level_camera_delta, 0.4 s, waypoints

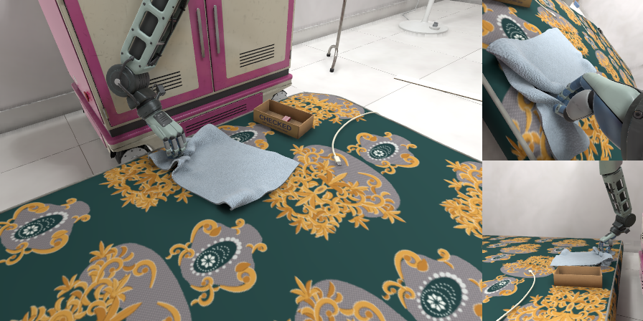R -195 483 638, 0 100 0, 83 0 -55, 3, tips 15 35 103, 18 50 105, 3 50 104, -11 47 102, -24 49 92. Camera 507, -2 64 77, 100 3 0

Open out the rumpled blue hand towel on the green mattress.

R500501500500500500528t497483502i499513500m500512501r500512500l501513500
